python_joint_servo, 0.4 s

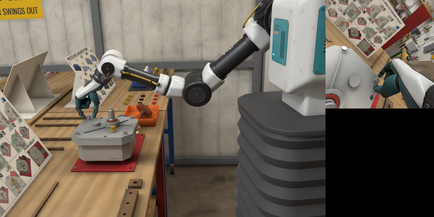R joints 38 16 74 10 -75 -5, 619 -382 1021, 0 -11 -99, 100 -3 1, 11, tips 15 28 125, 15 66 126, 7 43 73, -10 40 66, -22 39 59. Torso joints 462. Base. Camera 444 833 1442, -8 -94 -32, -99 10 -4
arm.servo_j([0.666, 0.287, 1.298, 0.179, -1.314, -0.094])
arm.gripper.move(0.011)
arm.move_thumb(0.015, 0.028, 0.125)
arm.move_index(0.015, 0.066, 0.126)
arm.move_middle(0.007, 0.043, 0.073)
arm.move_ring(-0.010, 0.040, 0.066)
arm.move_little(-0.022, 0.039, 0.059)
torso.move(0.462)
base.move(0.000, 0.000, 0.000)

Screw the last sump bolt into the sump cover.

arm.servo_j([0.645, 0.421, 1.323, 0.697, -1.326, -1.046])
arm.move_thumb(0.014, 0.028, 0.125)
arm.move_index(0.014, 0.065, 0.126)
arm.move_middle(0.007, 0.044, 0.075)
